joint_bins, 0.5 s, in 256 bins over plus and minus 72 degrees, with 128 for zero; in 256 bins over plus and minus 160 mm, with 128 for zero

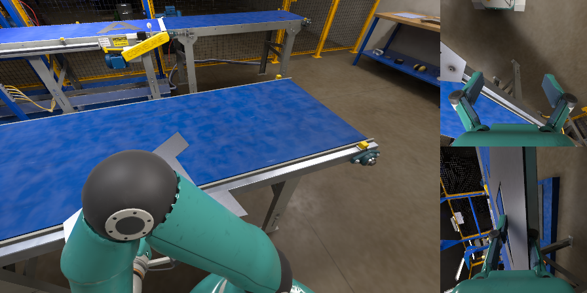R joints -44 39 138 -75 89 77, 380 -184 -3, 48 -81 -34, -17 29 -94, 21. L joints -24 14 85 -18 89 25, 431 149 157, 0 0 -100, 0 100 0, 96. Torso joints 430. Head -62 45. Camera 99 -72 510, 33 -62 -71, -88 -47 0

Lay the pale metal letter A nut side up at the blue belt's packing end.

127 122 128 129 128 123 0 128 128 128 128 128 128 255 128 128 128
